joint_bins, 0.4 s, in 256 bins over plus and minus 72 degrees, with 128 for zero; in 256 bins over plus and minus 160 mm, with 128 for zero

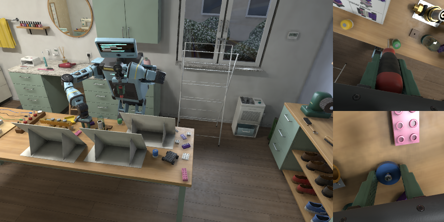R joints 110 28 -115 87 -91 64 -120, 521 -164 18, 0 -1 -100, 0 -100 1, 39. L joints 130 35 -81 111 112 -103 91, 405 135 353, -1 0 -100, 21 -98 0, 29. Torso joints 449. Base. Camera 1727 797 1057, -84 -18 -52, -23 97 3

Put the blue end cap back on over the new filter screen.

130 129 129 130 129 130 128 80 128 128 128 128 128 128 128 0 128 128 128 128
